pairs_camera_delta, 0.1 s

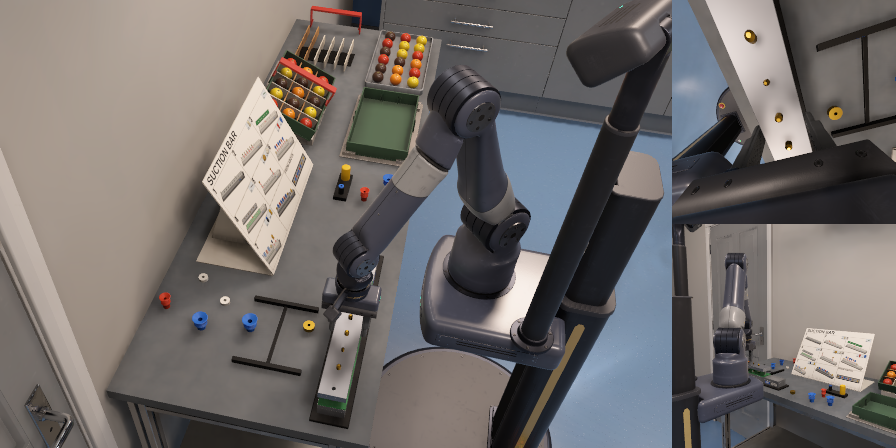R 26 214 1390, -5 71 70, -98 -17 11, 56. Base. Camera 1213, 5 -71 -71

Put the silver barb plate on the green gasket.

position x=+0 y=+6 z=+6 grip=-10 | base forward=+0 left=+0 turn_left=+0.0
